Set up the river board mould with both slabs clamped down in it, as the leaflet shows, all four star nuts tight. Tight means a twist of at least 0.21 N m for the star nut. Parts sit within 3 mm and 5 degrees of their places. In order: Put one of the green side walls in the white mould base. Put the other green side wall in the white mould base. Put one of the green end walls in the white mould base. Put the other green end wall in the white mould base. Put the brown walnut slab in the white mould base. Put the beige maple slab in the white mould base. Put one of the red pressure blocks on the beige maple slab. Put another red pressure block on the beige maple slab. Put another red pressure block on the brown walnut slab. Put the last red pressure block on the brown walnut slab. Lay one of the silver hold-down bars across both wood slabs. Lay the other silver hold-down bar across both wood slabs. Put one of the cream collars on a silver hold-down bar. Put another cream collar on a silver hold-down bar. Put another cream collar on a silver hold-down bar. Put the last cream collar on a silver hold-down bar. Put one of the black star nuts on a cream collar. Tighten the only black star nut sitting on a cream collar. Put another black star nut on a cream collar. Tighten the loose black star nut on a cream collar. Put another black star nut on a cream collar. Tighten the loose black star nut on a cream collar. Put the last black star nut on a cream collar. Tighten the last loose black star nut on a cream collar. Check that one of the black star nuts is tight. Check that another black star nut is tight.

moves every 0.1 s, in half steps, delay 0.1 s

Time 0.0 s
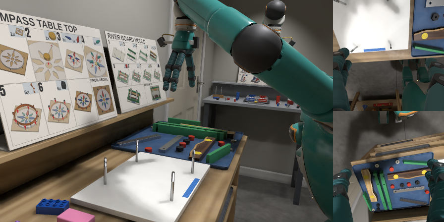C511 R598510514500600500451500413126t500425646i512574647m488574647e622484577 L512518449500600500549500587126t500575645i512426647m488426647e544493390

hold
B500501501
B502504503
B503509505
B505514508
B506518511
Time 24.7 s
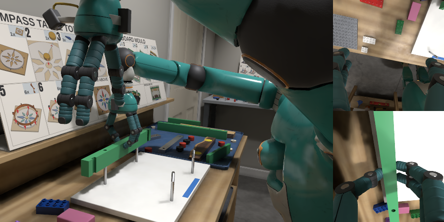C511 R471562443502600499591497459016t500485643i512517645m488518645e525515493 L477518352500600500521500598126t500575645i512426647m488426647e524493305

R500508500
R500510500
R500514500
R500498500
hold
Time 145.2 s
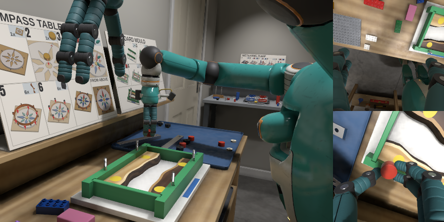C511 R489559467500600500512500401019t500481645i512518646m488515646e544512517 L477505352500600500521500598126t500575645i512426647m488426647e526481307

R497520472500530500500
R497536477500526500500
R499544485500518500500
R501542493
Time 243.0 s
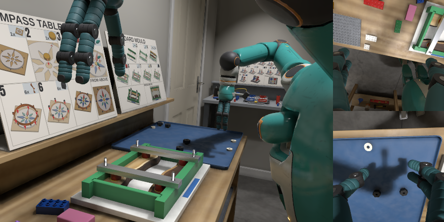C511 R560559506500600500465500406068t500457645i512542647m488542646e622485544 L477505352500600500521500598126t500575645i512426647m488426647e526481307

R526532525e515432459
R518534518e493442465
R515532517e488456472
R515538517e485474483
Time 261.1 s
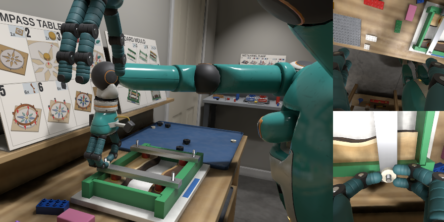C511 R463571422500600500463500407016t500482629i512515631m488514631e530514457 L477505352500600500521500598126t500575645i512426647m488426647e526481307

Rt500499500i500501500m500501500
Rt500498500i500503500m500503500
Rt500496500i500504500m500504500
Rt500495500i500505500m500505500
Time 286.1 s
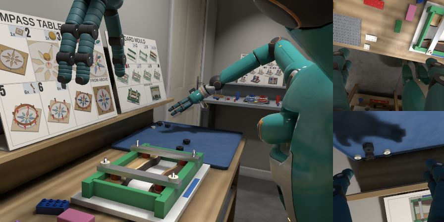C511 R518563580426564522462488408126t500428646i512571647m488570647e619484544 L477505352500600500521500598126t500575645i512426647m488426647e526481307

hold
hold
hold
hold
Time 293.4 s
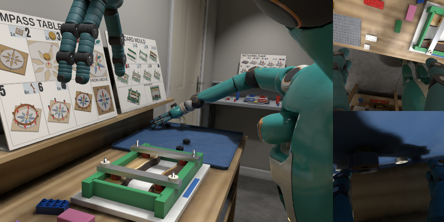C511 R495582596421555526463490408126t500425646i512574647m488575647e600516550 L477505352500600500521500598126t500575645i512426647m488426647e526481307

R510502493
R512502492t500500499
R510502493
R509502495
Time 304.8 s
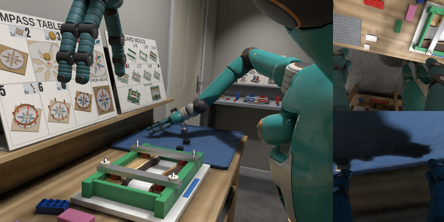C511 R495582564421555525464490407126t500426646i512574647m488575647e592495547 L477505352500600500521500598126t500575645i512426647m488426647e526481307

R520502487t500499500
R522502486
R522502486
R520502487
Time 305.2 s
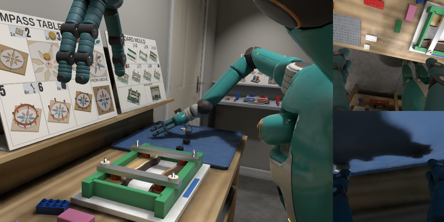C511 R499582561421555525464490407126t500424645i512574647m488575647e595495547 L477505352500600500521500598126t500575645i512426647m488426647e526481307

R520502487
R522502486
R522502486t500501501
R522502486
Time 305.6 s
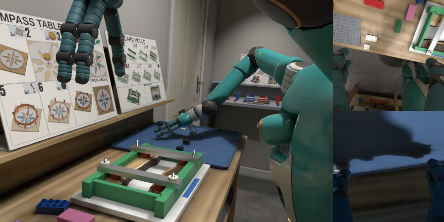C511 R504582558421555525464490407126t500424645i512574647m488575647e599494548 L477505352500600500521500598126t500575645i512426647m488426647e526481307

R520502487
R519502488t500502500
R517502489
R513502491
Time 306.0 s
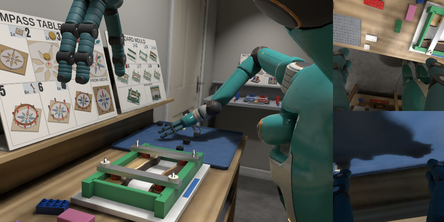C511 R508582555421555525464490407126t500425646i512574647m488575647e603494548 L477505352500600500521500598126t500575645i512426647m488426647e526481307

R509502495
hold
hold
R502494499
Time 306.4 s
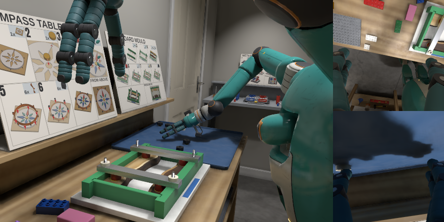C511 R509582554421555525464490407126t500426646i512574647m488575647e604494548 L477505352500600500521500598126t500575645i512426647m488426647e526481307

R504486500496500500500t500502500i500497500m500496500
R504476503490492498500t500504501i500498501m500497501
R505470504485482497500t500505502i500497501m500496501
R506474504481476494500t500502500i500498500m500498500
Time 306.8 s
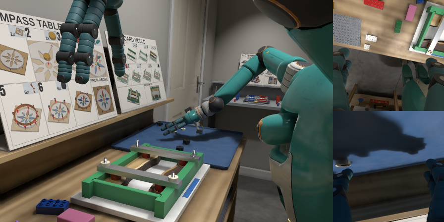C511 R510579554420557519467485407126t500428646i512572647m488572647e609493548 L477505352500600500521500598126t500575645i512426647m488426647e526481307

R506480504480474492500t500503499i500492499m500492499
R504484503483476493500i500492499m500495499
R503486501486482494500t500503499i500497499
R504490503488486495500t500507500i500496500m500496500
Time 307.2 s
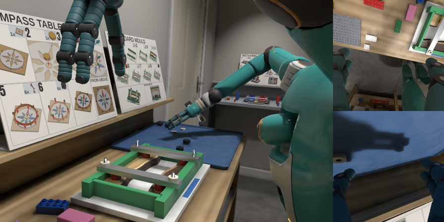C511 R511575554422563496483474405115t500432646i512563647m488565647e616493548 L477505352500600500521500598126t500575645i512426647m488426647e526481307

R505488504487484491500t500509500i500496500
R506488508484482486500t500510500i500491500m500491500e492504502
R503490514487490480500t500508500i500496500m500490500 Le502494499
R504500521495502473500t500507500i500492500e483500502
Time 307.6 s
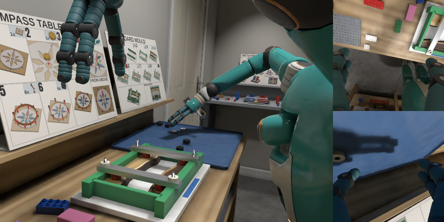C511 R513573555429568481491465407100t500442646i512558647m488559647e615493548 L477506352500600500521500598126t500575645i512426647m488426647e526481307

R501498520502508474500t500506500i500496500 Le504494498
R508512520505510470500t500505500i500491500m500492500e480504501
R499496521504510473500t500506500i500490500m500496500 Le504492500
R505512522505508470500t500506500m500492499e467504501
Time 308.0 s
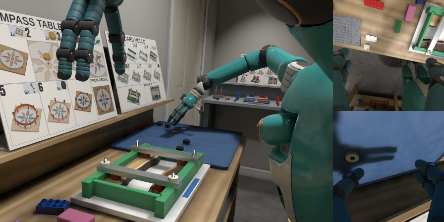C511 R514573560444582485479469407085t500449646i512551647m488550647e611492548 L477506352500600500521500598126t500575645i512426647m488426647e526481307

R498498521507508474500t500507498i500493498 Le504492500
R505516518506508468500t500507495i500492492m500491494e457504500
R497498520506506472500t500507493i500495493m500493493
R504516521507506470500t500507491i500492488m500490487
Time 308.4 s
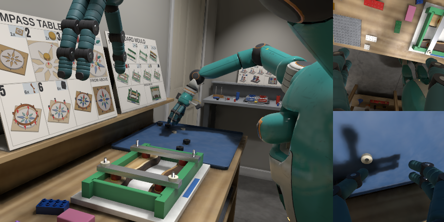C511 R515574564463592492468479408067t500457643i512540643m488541644e603491547 L477505352500600500521500598126t500575645i512426647m488426647e527480307

R498500521506504472500i500496493m500496493
R502504521506504472500t500506493i500492492m500492492
R502508521508504471500t500508493i500496496m500496496
R501512520508502471500i500496497m500496496
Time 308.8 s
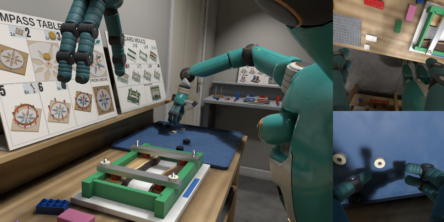C511 R516576570483599497462491408051t500465634i512532633m488533633e592492546 L477505352500600500521500598126t500575645i512426647m488426647e526481307

R499522516506500477500t500506497i500497499m500497499
R498530514503500485500t500504499i500495499m500495499
R497528508503500492500t500494505i500498499m500498499
R499518503t500496504i500496499m500496499
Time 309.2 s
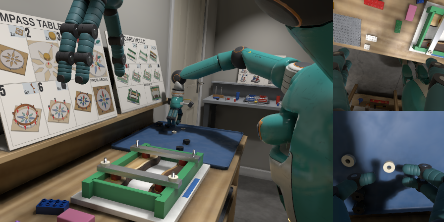C511 R516581573499600501460500408039t500472629i512528631m488528631e581496543 L476505352500600500521500598126t500575645i512426647m488426647e526481307

Rt500502499i500498500m500498500
R500502500t500507496i500499500m500499500
Rt500509496i500499500m500499500
Rt500502499m500499500
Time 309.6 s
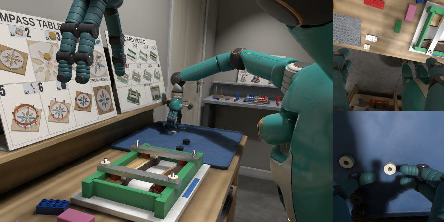C511 R516582573499600501460501408036t500473630i512526630m488526630e579497543 L477505352500600500521500598126t500575645i512426647m488426647e526481307

Ri500499500
Rt500497500i500500501m500500501
Rt500500499i500498500m500499500
Rt500501500i500500501m500500501
Rt500501500i500500499
Ri500501500
R498502501
R497506499m500500499e491498496
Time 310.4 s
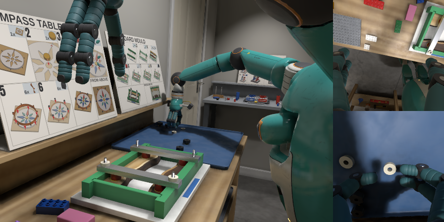C511 R516582573499600501460501408034t500474629i512525630m488525631e579497543 L477505352500600500521500598126t500575645i512426647m488426647e526481307

R497510499
R498512501499498498500
R502518499
R497514499
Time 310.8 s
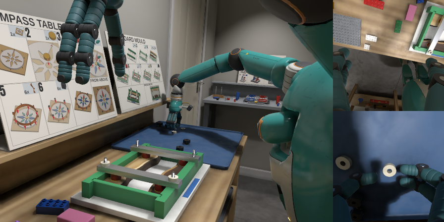C511 R515585573500600501461500408034t500474629i512525631m488525630e577497542 L477505352500600500521500598126t500575645i512426647m488426647e526481307

R497512499498498501500
R500514500
R500512500
R497508499500498500500
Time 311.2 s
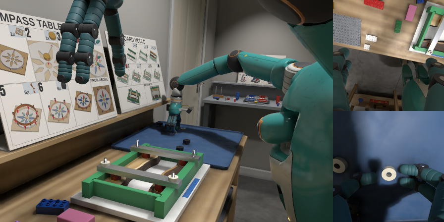C511 R515588573500600500462500407034t500474629i512525631m488525630e576499542 L477505352500600500521500598126t500575645i512426647m488426647e526481307

hold
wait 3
R500502500
hold
R500504500
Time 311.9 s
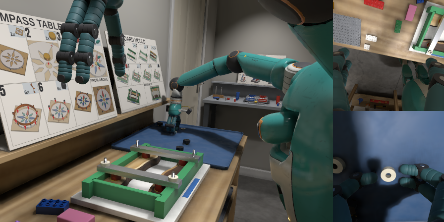C511 R515589573500600500463500407034t500474629i512525631m488525630e576500542 L477505352500600500521500598126t500575645i512426647m488426647e526481307

hold
R502504499
hold
hold
Rt500499501i500500501m500500501
R501502502
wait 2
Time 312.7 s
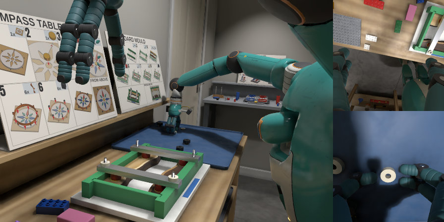C511 R515589573500600500463499407034t500474630i512525630m488525631e576500542 L477505351500600500521500598126t500575645i512426647m488426647e526481307

Rt500504500i500496500m500496500
Rt500505500i500495500m500495500
hold
Rt500503500i500495500m500495500
Rt500502500i500495500m500495500
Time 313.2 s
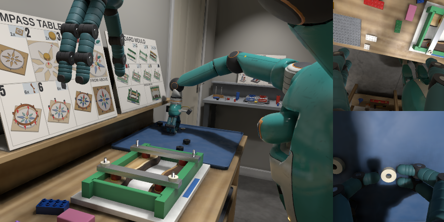C511 R515589573500600500463500407026t500478629i512520630m488521630e576500542 L477505352500600500521500598126t500575645i512426647m488426647e526481307

Rt500502500m500495500
Rt500503500i500495500m500495500
Rt500503500i500495500m500495500
Rt500501500m500495500
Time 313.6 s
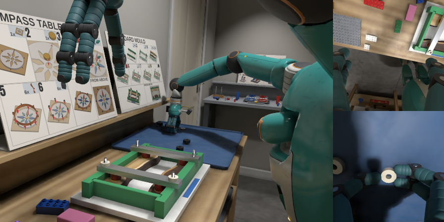C511 R515589573500600500463500407018t500480629i512516630m488515630e576500542 L477505352500600500521500598126t500575645i512426647m488426647e526481307

Ri500500499m500500499
Rt500502499i500499499m500499499
R500500500
R500496500t500504499i500497499m500497499
R500490500
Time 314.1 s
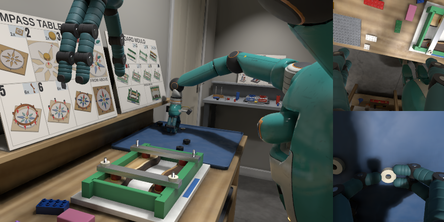C511 R515589573500600500463500407017t500481629i512515630m488514630e576500542 L477505352500600500521500598126t500575645i512426647m488426647e526481307

R500486500
R500482500
R500482500
R500484500
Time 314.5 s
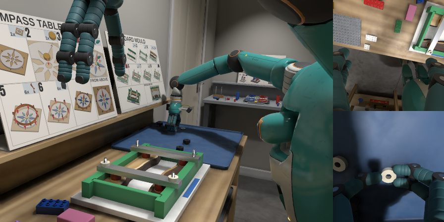C511 R515586573500600500463500407016t500481629i512515630m488515631e577499542 L477505352500600500521500598126t500575645i512426647m488426647e526481307

R502490499
hold
R500500500
hold
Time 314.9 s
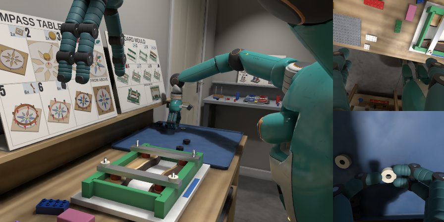C511 R515584573500600500463500407016t500481629i512515630m488515631e578498543 L477505352500600500521500598126t500575645i512426647m488426647e526481307

hold
R499494498
R501484497
R502466495
R504448491
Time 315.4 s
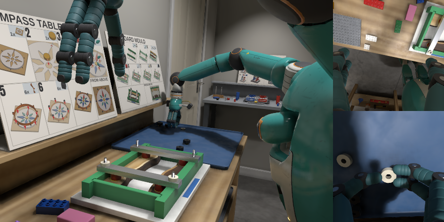C511 R515581572500600500463500407016t500481629i512515630m488515631e578497543 L477505352500600500521500598126t500575645i512426647m488426647e526481307

R507432487
R505420479e521460498
R498420465
R488434450
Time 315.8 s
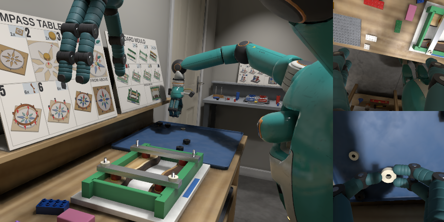C511 R516565569499600500463500407016t500481629i512515630m488514631e584490543 L477505352500600500521500598126t500575645i512426647m488426647e527480307

R479464432
R470480419
R470494414
R471496412e475484486
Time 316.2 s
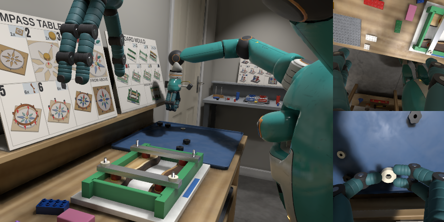C511 R511558553500600500463500407016t500481629i512515630m488514631e584485541 L476505352500600500521500598126t500575645i512426647m488426647e527480307

R471498413
R472500415
R470498414e465486480
R470498414
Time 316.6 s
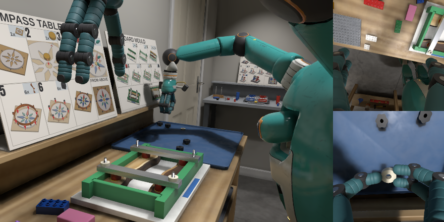C511 R505557534500600500463500407016t500481629i512515630m488514631e578482538 L477505352500600500521500598126t500575645i512426647m488426647e526480307

R470498414
R467494414
R470502414e452490464
R471504416
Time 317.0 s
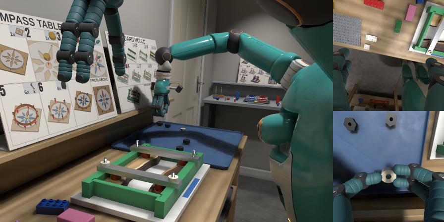C511 R498557514500600500463500407016t500481629i512515630m488514631e569480532 L477505352500600500521500598126t500575645i512426647m488426647e526481307

R468502415
R471510416499500498500e450500458
R466498416
R471496416
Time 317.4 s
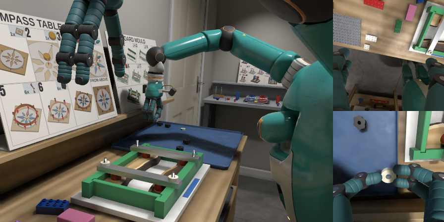C511 R491558496500600500463500407016t500481629i512515630m488514631e559479523 L476506352500600500521500598126t500575645i512426647m488426647e526480307

R470492414e457494448
R469500413
R470506414
R472510418
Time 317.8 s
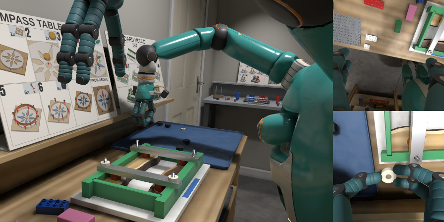C511 R484557476500600500463500407016t500481629i512515630m488514631e548479512 L477505352500600500521500598126t500575645i512426647m488426647e526481307

R480524438e469514453
R486534460
R493528481
R498528496
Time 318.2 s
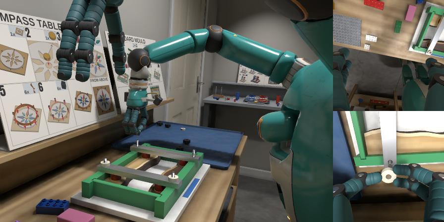C511 R480563464500600500463500407016t500482629i512515630m488514631e541481501 L477505351500600500521500598126t500575645i512426647m488426647e527480307

hold
hold
hold
hold
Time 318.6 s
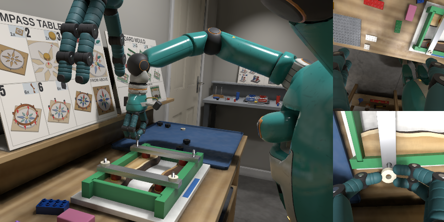C511 R480565464500600500463500407016t500482629i512515630m488514631e540483501 L477505352500600500521500598126t500575645i512426647m488426647e527480307

R502502499
R502504499
R502504499
R504502498
R504502498
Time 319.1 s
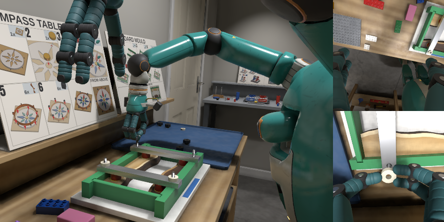C511 R480565464500600500463500407016t500482629i512515630m488514631e540484501 L477505352500600500521500598126t500575645i512426647m488426647e527480307

R502502499
hold
hold
hold
